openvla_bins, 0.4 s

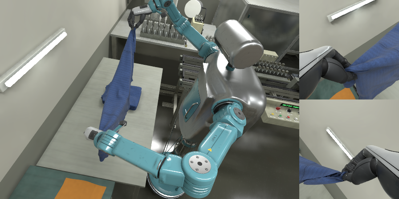R -93 -407 929, -41 63 65, -90 -18 -39, 0, tips 12 37 125, 22 48 125, 5 51 124. L -227 167 741, -3 37 93, 94 33 -10, 0, tips 16 -37 126, 22 -52 126, 5 -45 125. Base. Camera 1219, 13 -67 -73

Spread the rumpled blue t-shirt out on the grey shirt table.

141 132 78 125 114 146 0 128 128 128 128 128 128 128 128 128 130 152 179 156 131 120 0 128 128 128 128 128 128 128 128 128 128 128 128
